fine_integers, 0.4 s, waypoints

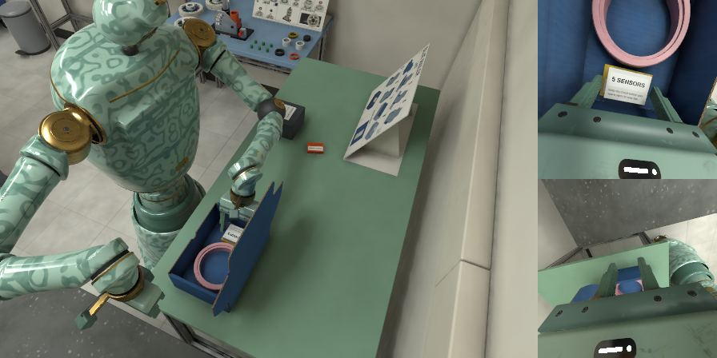R 424 -419 972, 1 0 -100, -100 -9 -1, 36. L 432 -100 814, 3 -36 -93, -100 -10 0, 84. Base. Camera 782 -504 1726, -32 54 -78, 86 51 -1
42435,-41881,97230,-23155,21147,-42,3588,43179,-10047,81399,21243,-19285,3894,8355,0,0,0

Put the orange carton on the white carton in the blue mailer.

42431,-41886,97226,-23157,21148,-45,3588,42828,-8962,88128,21624,-19551,3395,8355,-6,0,-1
